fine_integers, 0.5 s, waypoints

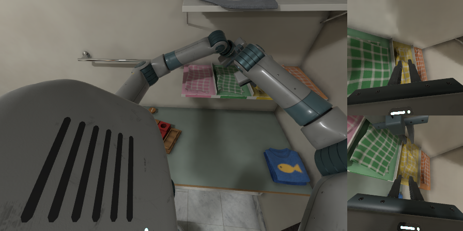R 760 155 439, 75 8 -66, 58 -57 59, 26. L 882 286 435, 80 -21 -56, 43 -43 79, 22. Base. Camera 108 -82 834, 43 56 -71, 78 -63 -3
75990,15473,43943,22856,12520,10859,2613,88196,28550,43452,20318,11103,8967,2181,0,0,0

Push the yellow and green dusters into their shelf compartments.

77443,15003,43736,24002,11434,11339,2213,88463,29211,43275,21798,10290,9718,1893,0,-13,-12
